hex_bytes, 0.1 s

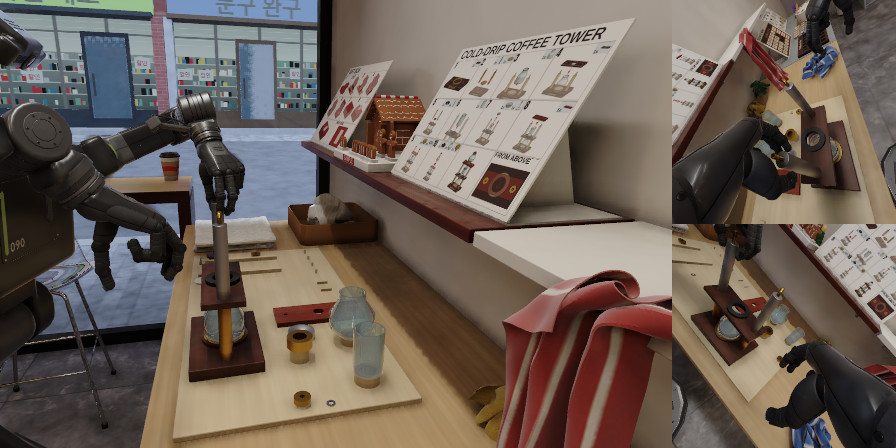R -275 248 593, 0 100 1, 83 0 57, 63, tips 15 8 125, 24 85 126, 6 86 126, -10 40 66, -22 39 59. L -243 228 914, 0 100 1, -67 -1 75, 30, tips 14 -24 124, 24 -69 125, 6 -69 125, -10 -41 60, -22 -40 53. Base. Camera 1281, 1 27 96, 100 -2 0

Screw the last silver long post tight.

80080080080080080058A8008008008008008008008008008008008008008008008008008007FE8025BAB0280D8008048008008008008008008008008007FF7F780D800800800
